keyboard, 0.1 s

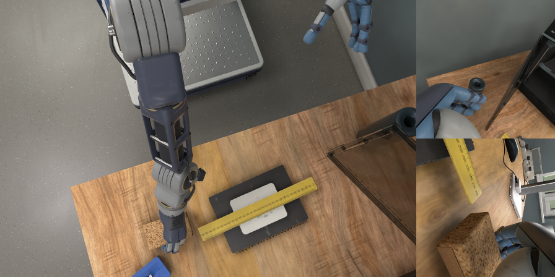R -94 930 -65, -39 91 -16, 32 -3 -95, 57, tips 13 7 104, 18 76 105, 3 76 105, -10 76 102. L 202 538 247, -18 53 -83, -93 -35 -2, 81, tips 13 10 103, 18 -89 104, 3 -89 105, -11 -90 102. Camera 953, 0 99 17, 100 0 0

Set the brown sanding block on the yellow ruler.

R> d4 r12 w1 x14
